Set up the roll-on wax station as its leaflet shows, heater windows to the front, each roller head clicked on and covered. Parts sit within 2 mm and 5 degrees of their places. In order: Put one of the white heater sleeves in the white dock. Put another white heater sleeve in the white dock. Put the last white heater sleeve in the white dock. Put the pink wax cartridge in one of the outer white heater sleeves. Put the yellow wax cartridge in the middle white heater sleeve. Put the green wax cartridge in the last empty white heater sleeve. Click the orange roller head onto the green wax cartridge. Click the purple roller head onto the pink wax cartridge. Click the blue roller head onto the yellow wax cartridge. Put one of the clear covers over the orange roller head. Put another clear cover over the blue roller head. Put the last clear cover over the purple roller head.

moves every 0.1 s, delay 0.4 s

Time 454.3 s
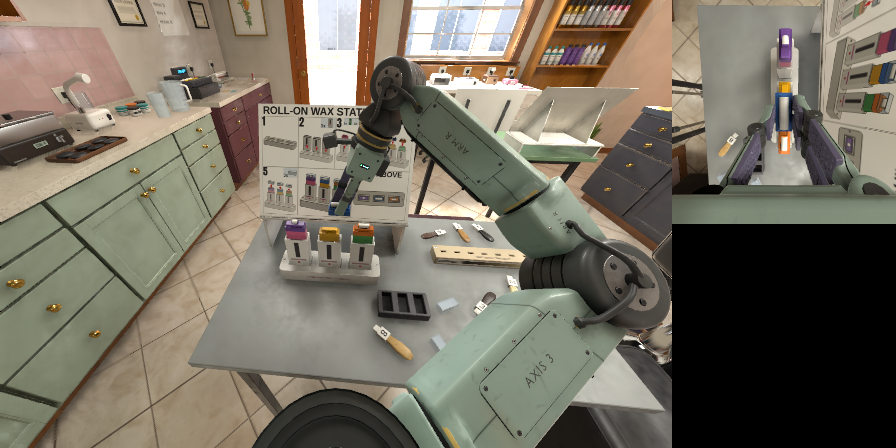C540 R501574352466594503508500600022e575558289

R499512500
R500510501
R500509501
R500509500
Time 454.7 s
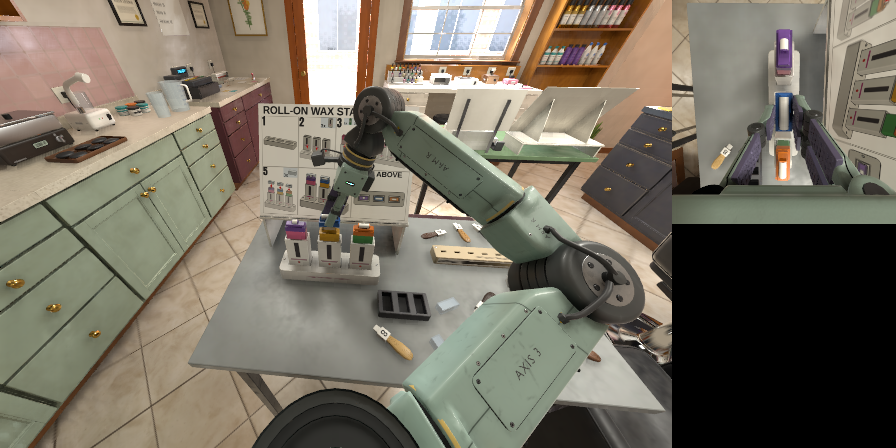C540 R496583352466594503508500600022e574562291

R500510501
R500512501
hold
hold
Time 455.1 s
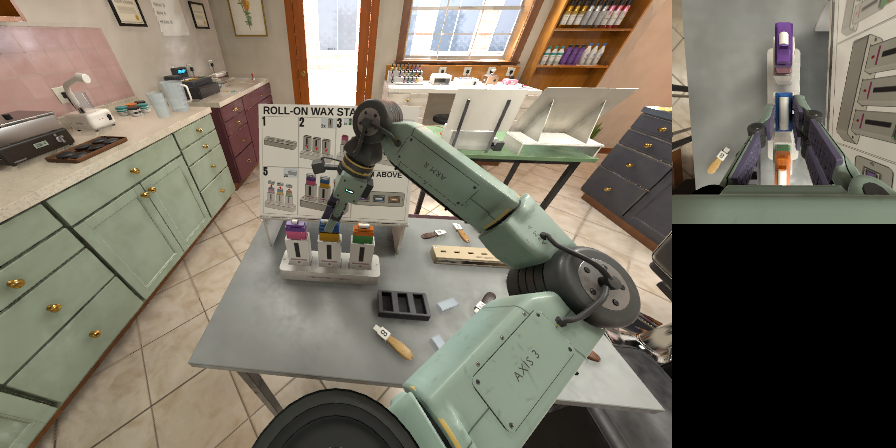C540 R496587353465594503508500600022e575565291

hold
R500505501
R500501501
R500498501
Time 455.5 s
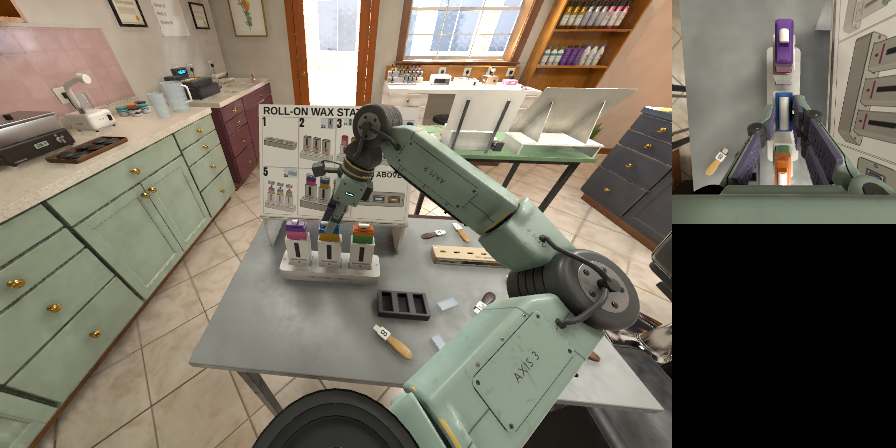C540 R496588353465594503508499600022e575566291

R499496500
R499496500
hold
hold
hold
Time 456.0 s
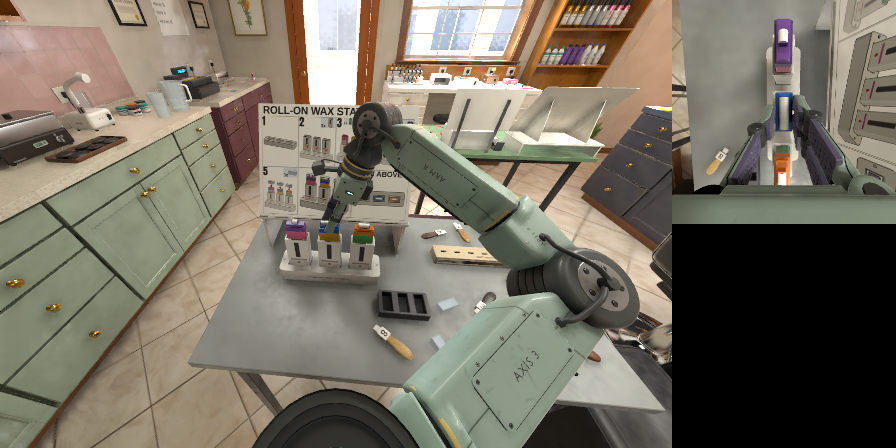C540 R496587353466594503508500600022e575565291

R501502500
R501505499500500500515
R500504499500500500511
hold
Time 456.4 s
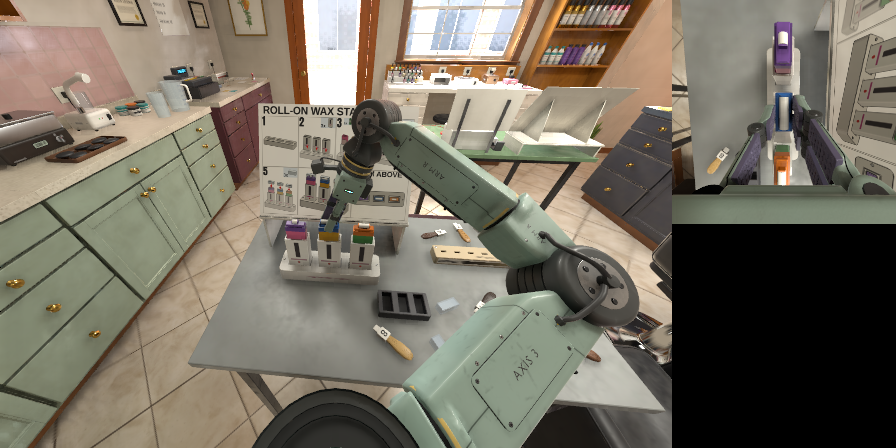C540 R496587353466594503508500600022e575564291

hold
hold
hold
R500489500
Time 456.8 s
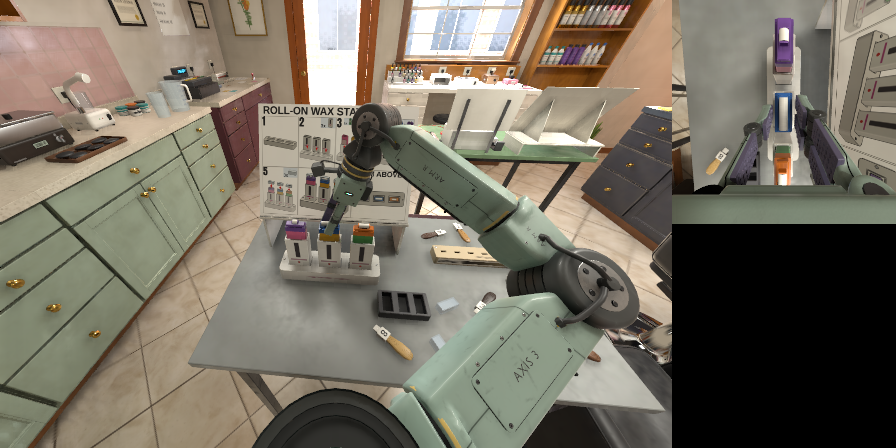C540 R496588353466594503508500600032e575565291

R501478500
R502476499
R505481496500500499508
R518485489500498498500
R532489480500495497500e512488473
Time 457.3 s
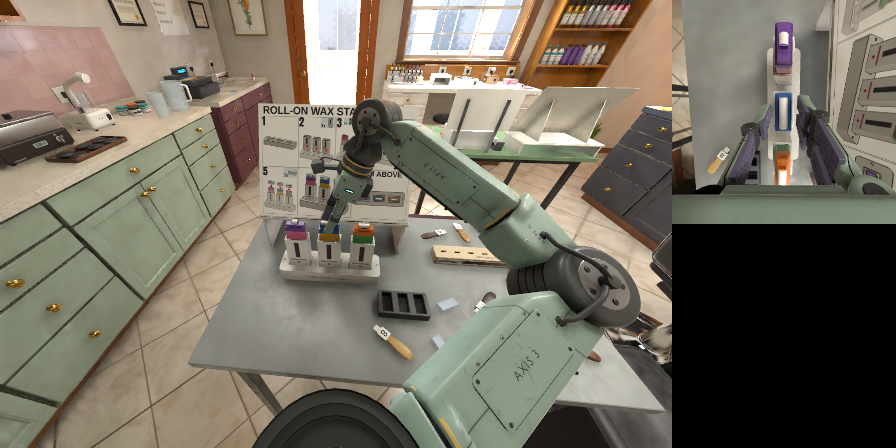C540 R496585353466594503508500600033e575564291

R542495475500493495500e515485462
R547500472499491493500e515483455
R550508472499490493500e513486454
R550515475500490493500e511490454
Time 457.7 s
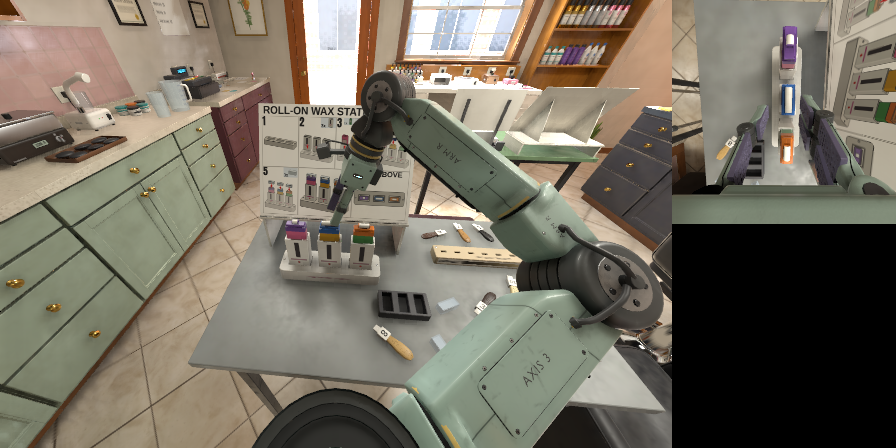C540 R502577349468595502506500600041e575560289

R549521477500490493500e510496456
R547525478500490493500e507497458
R546531480501491493500e507507463
R546535482501491493500e504504463
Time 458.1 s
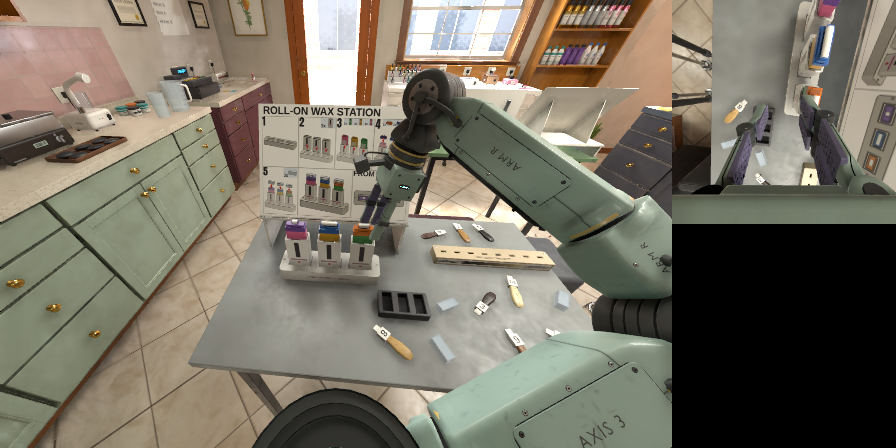C540 R522578338476597499493499600041e581553271

R545534486501490493500e503505467
R546532488502490493500e503512472
R542530491502491493500
R537529492502492494500
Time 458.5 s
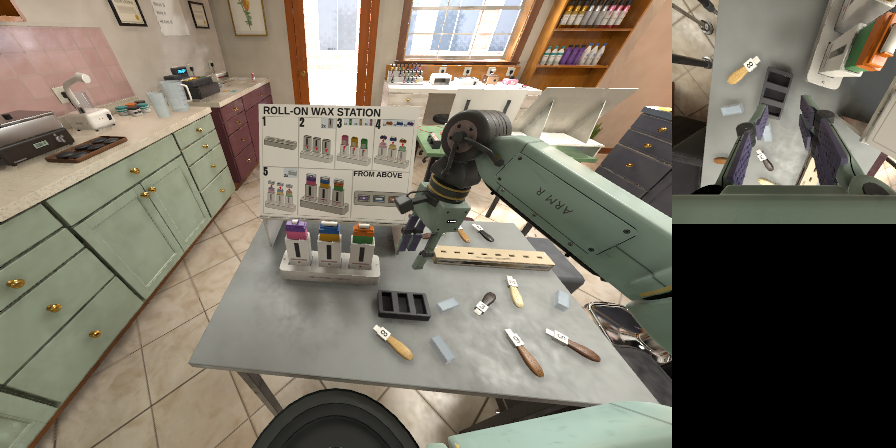C540 R542591328486599498479499598041e585554252

R528526494501494495500
R520522496501496496500
R511516499
R505511500
